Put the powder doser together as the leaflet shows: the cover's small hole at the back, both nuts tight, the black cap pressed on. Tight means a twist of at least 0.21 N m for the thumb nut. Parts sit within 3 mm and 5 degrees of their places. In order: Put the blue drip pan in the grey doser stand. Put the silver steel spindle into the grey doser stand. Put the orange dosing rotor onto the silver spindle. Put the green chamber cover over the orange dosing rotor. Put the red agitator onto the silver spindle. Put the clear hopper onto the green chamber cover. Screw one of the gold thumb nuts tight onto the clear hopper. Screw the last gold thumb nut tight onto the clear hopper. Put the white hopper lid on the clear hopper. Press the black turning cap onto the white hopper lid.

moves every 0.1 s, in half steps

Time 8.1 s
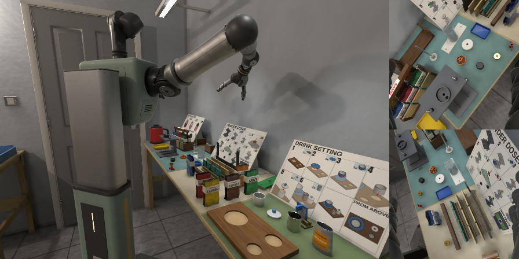C511 R552497523476567570597523511126t500425645i523574647m500574647r477574647e534454400 L431511588573567491455538419126t500576645i523399630m500426647r477399630e318494567

L513516490497492500500t500497500m500504500e500500500
L533536481494484499500t500493500m500507500e504506502
L553560471492478499500t500490500m500510500e512528503
L565578464489472498500t500489500m500510500e532552509
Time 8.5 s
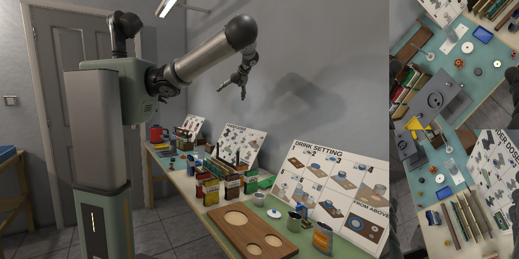C511 R552497523476567570597523511126t500425645i523574647m500574647r477574647e534454400 L440521584574567497466534412114t500567645i523399630m500435647r477399630e319496567

L571586462489470498500t500491500m500510500e544568510
L568586465489470498500t500492500m500510500e550566508
L567588463489470498500t500494500m500511500e551562505
L567588463489470496500t500494499m500511500
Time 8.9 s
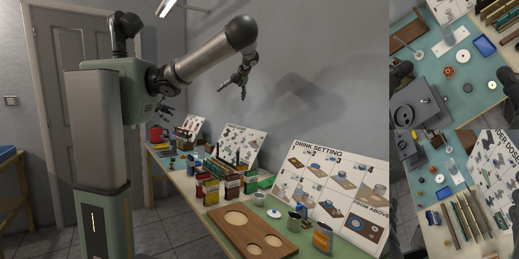C511 R552497523476567570597523511126t500425645i523574647m500574647r477574647e534453400 L456540577574566508487525404093t500558646i523399630m500448647r477399630e330510569

L565586464489470496500t500494499m500511500
L567590463490470497500t500493499m500504500
L565590464490470497500t500492500m500505500
L565592464489470496500t500491500e563576474
